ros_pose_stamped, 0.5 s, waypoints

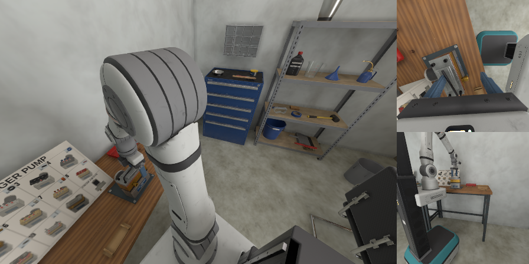R 417 -11 977, 2 1 -100, -100 -8 -2, 83. Base. Head -51 40. Camera -19 86 1496, 48 -59 -64, -77 -63 0
pose: {position: {x: 0.4166, y: -0.0108, z: 0.9773}, orientation: {x: -0.736, y: 0.677, z: -0.002, w: 0.010}}
gripper: {position: 0.0829}
base: {forward: 0.0000, left: 0.0000, turn_left: 0.000}
head: {pan: -0.886, tilt: 0.701}

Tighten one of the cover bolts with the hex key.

pose: {position: {x: 0.3883, y: -0.0100, z: 0.9769}, orientation: {x: -0.642, y: 0.767, z: 0.001, w: 0.000}}
gripper: {position: 0.0803}
base: {forward: -0.0002, left: 0.0001, turn_left: 0.000}
